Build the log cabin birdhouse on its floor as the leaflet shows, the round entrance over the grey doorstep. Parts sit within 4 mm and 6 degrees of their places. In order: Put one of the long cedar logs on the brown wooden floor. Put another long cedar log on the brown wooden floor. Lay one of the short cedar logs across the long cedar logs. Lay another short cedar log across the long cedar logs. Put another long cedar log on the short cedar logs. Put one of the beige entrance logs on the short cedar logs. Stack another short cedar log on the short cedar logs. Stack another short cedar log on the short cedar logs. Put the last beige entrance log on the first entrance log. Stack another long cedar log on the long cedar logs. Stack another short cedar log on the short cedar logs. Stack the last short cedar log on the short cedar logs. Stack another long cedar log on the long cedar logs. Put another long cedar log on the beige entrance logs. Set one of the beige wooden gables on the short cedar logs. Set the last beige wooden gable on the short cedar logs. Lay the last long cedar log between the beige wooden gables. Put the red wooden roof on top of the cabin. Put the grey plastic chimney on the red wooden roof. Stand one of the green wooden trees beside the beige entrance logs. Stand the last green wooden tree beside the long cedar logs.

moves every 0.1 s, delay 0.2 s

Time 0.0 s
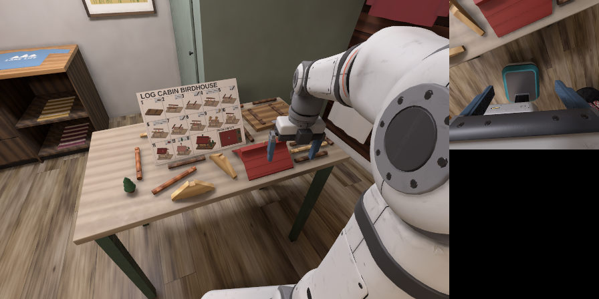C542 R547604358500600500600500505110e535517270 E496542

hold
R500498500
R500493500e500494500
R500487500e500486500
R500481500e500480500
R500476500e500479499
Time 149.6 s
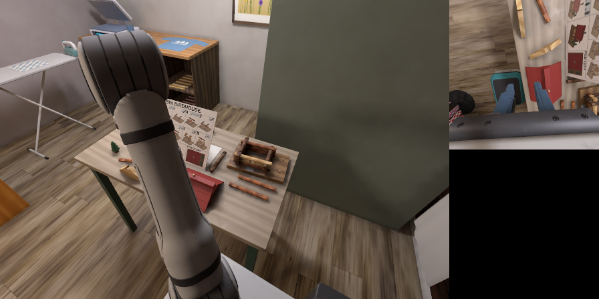C542 R424622397500600500552500585036e466528321 E441542

hold
hold
B499500501
B492500507
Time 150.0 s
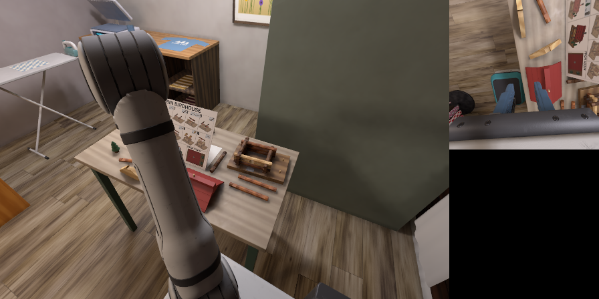C542 R424622397500600500552500585036e466528321 E441542

B482500517
B476499527
R502498498 B479499531
B489500527
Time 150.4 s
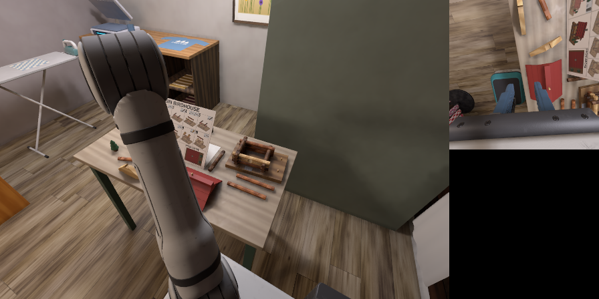C542 R425622397500600500552500585036e466528322 E441542

hold
R498502502
hold
hold
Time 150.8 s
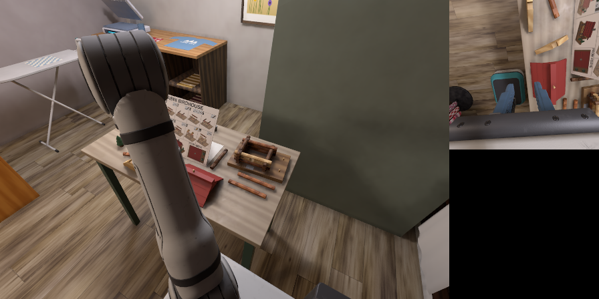C542 R425622397500600500552500585036e467528321 E441542

hold
hold
hold
hold
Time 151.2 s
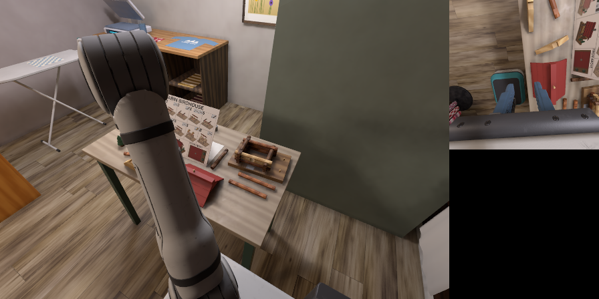C542 R424622397500600500552500585036e466528321 E441542

B501500500
B507500497
B517500493
B523500489
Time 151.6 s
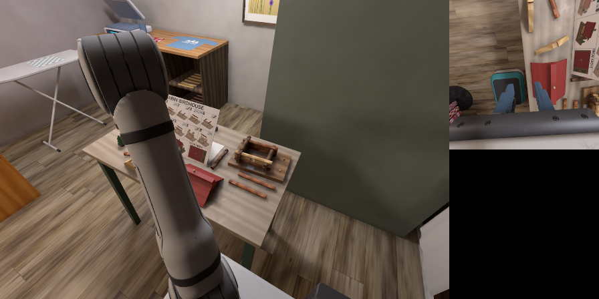C542 R424622397500600501552500585036e466528321 E441542

B521500487
B513499487
hold
hold
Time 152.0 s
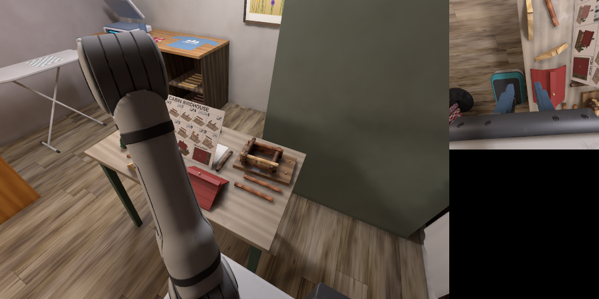C542 R425623397500600500552500585036e468528320 E441542

hold
hold
hold
hold
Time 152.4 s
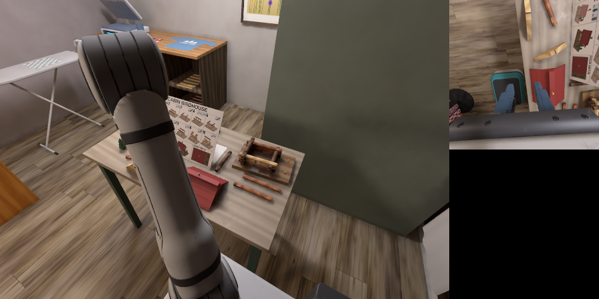C542 R424622397500600500552500585036e466528321 E441542

B498500500
B491500502
B481500504
B476500506
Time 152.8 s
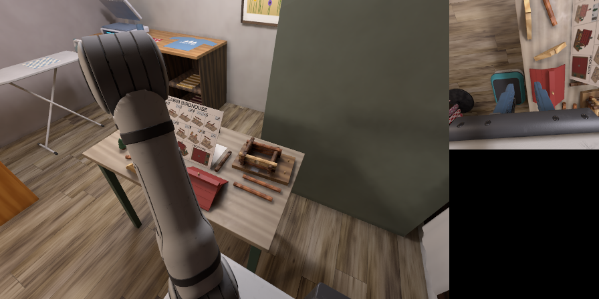C542 R424622397500600500552500585036e466528321 E441542

B480500505
hold
hold
hold
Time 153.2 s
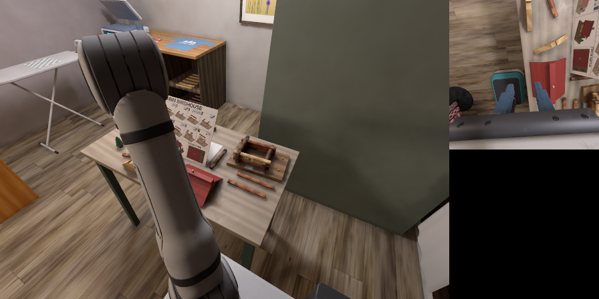C542 R424621397499600501552500585036e465528322 E441542

hold
hold
hold
B500500500
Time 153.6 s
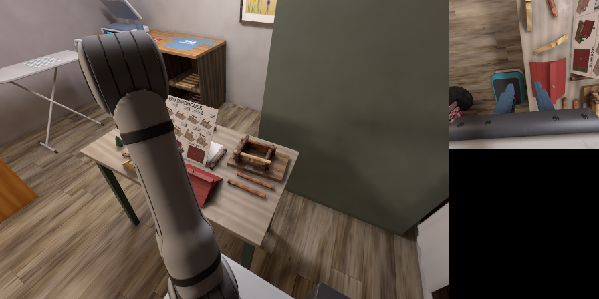C542 R424622397500600501552500585036e466528322 E441542

B504500499
B513500497
B521500495
B523500494
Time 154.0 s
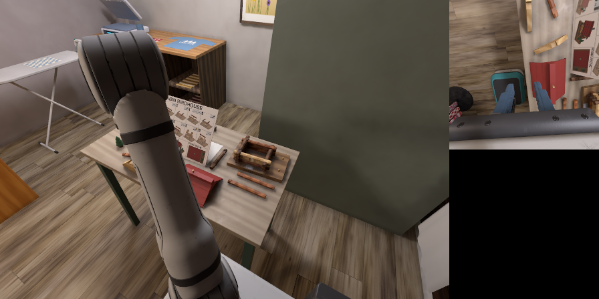C542 R424622397499600501552500585036e466528322 E441542

B516500494
hold
hold
hold
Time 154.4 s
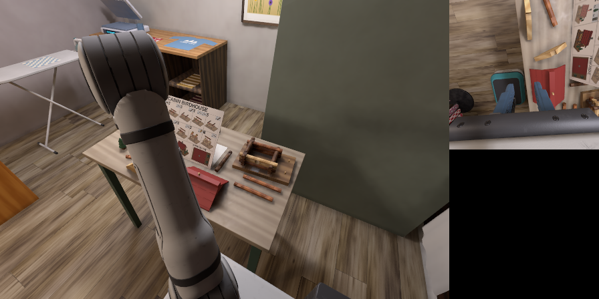C542 R425622397500600500552500585036e467528321 E441542

hold
hold
hold
hold
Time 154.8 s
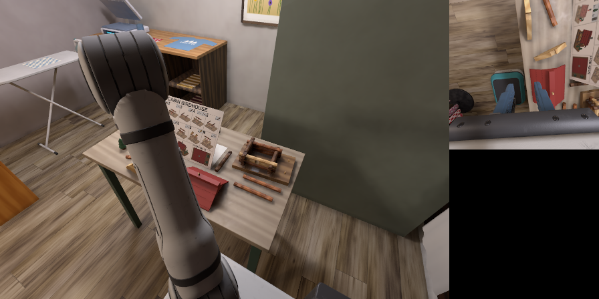C542 R424622397500600500552500585036e466528321 E441542

hold
B499500500
B493500501
B483500503
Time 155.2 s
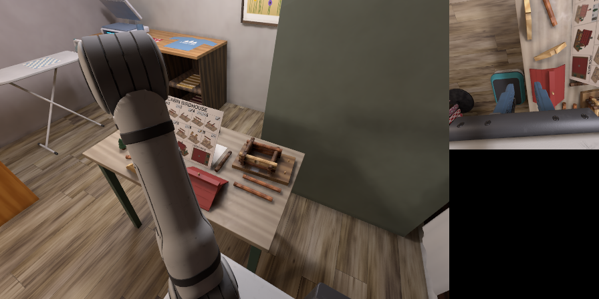C542 R424622397500600500552500585036e466528321 E441542

B477500506
B479500506
B488500505
hold
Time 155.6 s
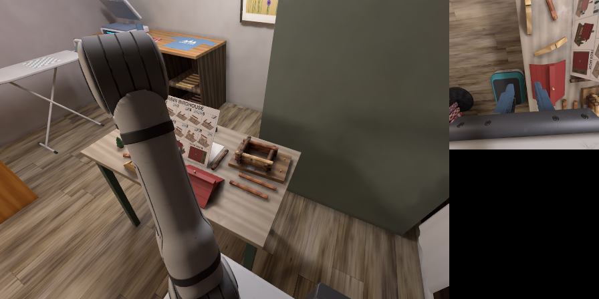C542 R424622397500600501552500585036e465528322 E441542

hold
hold
hold
hold
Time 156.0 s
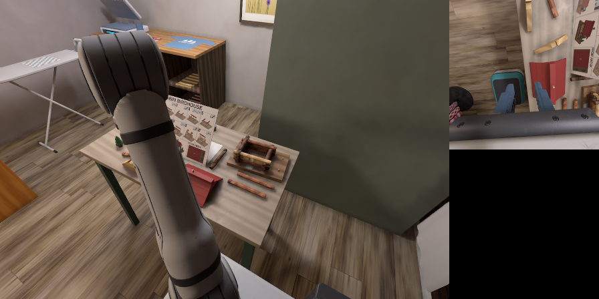C542 R424622397500600500552500585036e466528321 E441542

hold
hold
hold
B501500500
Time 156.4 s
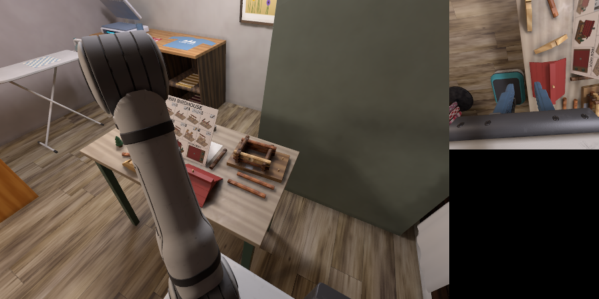C542 R424622397500600500552500585036e466528321 E441542

B507500499
B516500497
B522500495
B521500493
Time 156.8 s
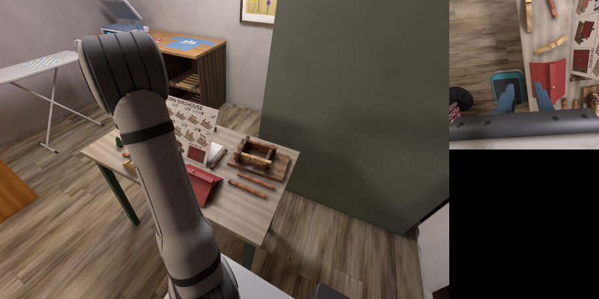C542 R424622397499600501552500585036e466528321 E441542

B514500493
hold
hold
hold
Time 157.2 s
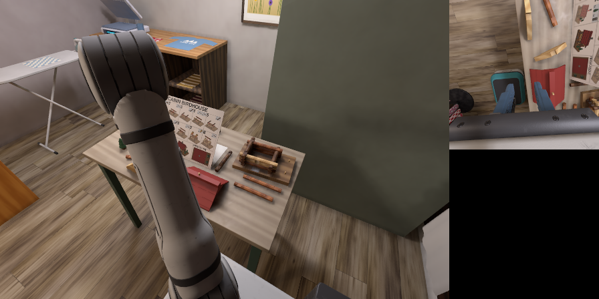C542 R425622397500600500552500585036e467528321 E441542

hold
B498500500
B490500503
B480500505
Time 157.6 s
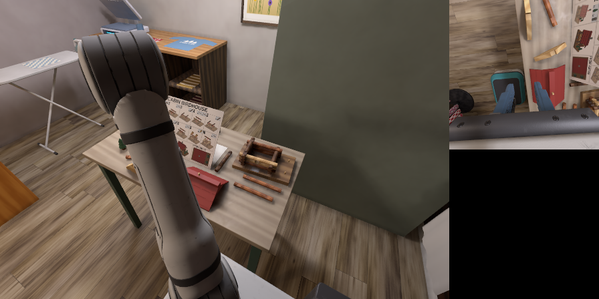C542 R424622397500600500552500585036e466528321 E441542

B476500507
B481500507
hold
hold
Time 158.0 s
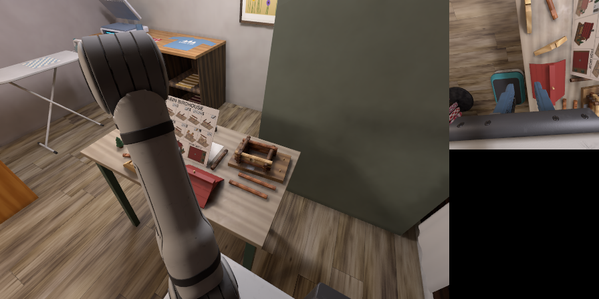C542 R424622397500600501552500585036e465528322 E441542

hold
hold
hold
hold
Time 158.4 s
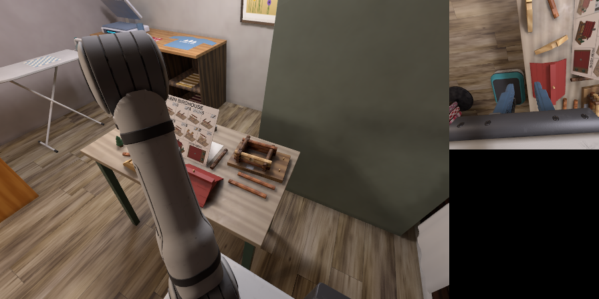C542 R424622397500600500552500585036e466528321 E441542

hold
hold
hold
B502500500
